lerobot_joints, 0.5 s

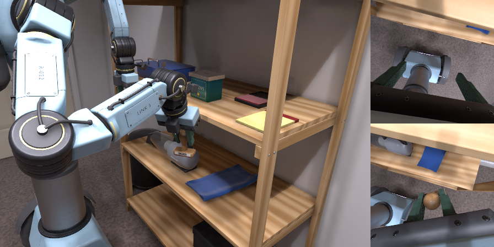R joints -30 46 25 131 58 -79 -14, 305 -387 789, 39 19 -90, 48 -88 2, 30. L joints 124 -18 -137 110 -61 31 -84, 287 -46 812, -1 1 -100, -1 -100 -1, 110. Torso joints 222. Camera -114 -951 1132, 55 74 -38, 80 -60 0
{"right_j1.pos": -30.4, "right_j2.pos": 46.0, "right_j3.pos": 24.8, "right_j4.pos": 130.7, "right_j5.pos": 58.3, "right_j6.pos": -78.6, "right_j7.pos": -13.7, "right_grip.pos": 27, "left_j1.pos": 123.5, "left_j2.pos": -18.0, "left_j3.pos": -136.6, "left_j4.pos": 110.1, "left_j5.pos": -60.7, "left_j6.pos": 31.0, "left_j7.pos": -84.2, "left_grip.pos": 100, "t1.pos": 222.3}

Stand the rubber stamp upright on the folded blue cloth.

{"right_j1.pos": -25.8, "right_j2.pos": 36.8, "right_j3.pos": 11.1, "right_j4.pos": 118.8, "right_j5.pos": 43.9, "right_j6.pos": -65.0, "right_j7.pos": -13.9, "right_grip.pos": 22, "left_j1.pos": 123.5, "left_j2.pos": -18.0, "left_j3.pos": -136.6, "left_j4.pos": 110.0, "left_j5.pos": -60.7, "left_j6.pos": 31.0, "left_j7.pos": -84.2, "left_grip.pos": 100, "t1.pos": 222.4}
